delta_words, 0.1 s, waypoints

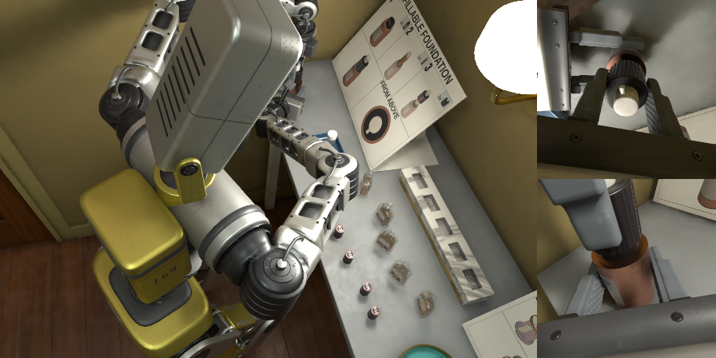R 121 905 916, 38 26 89, 92 0 -40, 44. L 119 842 912, 0 100 0, 46 0 89, 38. Base. Camera 943, 5 83 55, 100 -5 0

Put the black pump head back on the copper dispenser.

R near 1 tipaway 0 close 10 L down 1 cw 24 close 10 B500500500
